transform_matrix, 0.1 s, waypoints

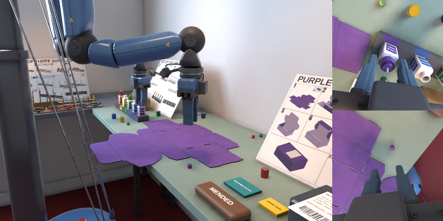R 337 -412 147, 0 0 -100, -77 -64 0, 30. L 401 126 89, 0 0 -100, -20 98 0, 39. Base. Camera -81 -1070 366, 44 86 -24, 89 -46 -1
right matrix: 0.640 -0.768 0.001 0.337 -0.768 -0.640 -0.001 -0.412 0.002 -0.001 -1.000 0.147; gripper: 0.030
left matrix: -0.980 -0.201 -0.003 0.401 -0.201 0.980 -0.003 0.126 0.003 -0.002 -1.000 0.089; gripper: 0.039
base: 0.000 0.000 0.000

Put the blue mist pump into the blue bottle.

right matrix: 0.641 -0.768 0.001 0.337 -0.768 -0.641 0.000 -0.411 0.001 0.000 -1.000 0.147
left matrix: -0.980 -0.200 -0.002 0.404 -0.200 0.980 -0.005 0.133 0.003 -0.005 -1.000 0.123
base: 0.000 0.000 0.001
